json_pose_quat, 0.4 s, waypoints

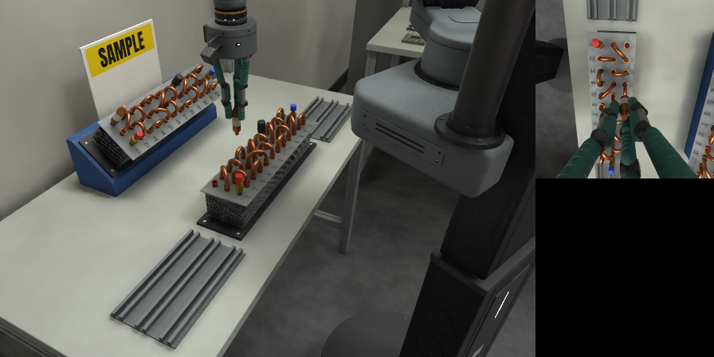R 429 226 230, -1 0 -100, 35 94 0, 18. Base. Camera -292 692 678, 64 -49 -60, -61 -79 0
{"arm": {"position": [0.429, 0.226, 0.230], "rotation": [0.002, -0.176, -0.984, 0.001], "gripper": 0.018}, "base": [0.000, 0.000, 0.000]}

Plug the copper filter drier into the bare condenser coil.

{"arm": {"position": [0.393, 0.307, 0.216], "rotation": [0.006, -0.172, -0.985, -0.001], "gripper": 0.000}}
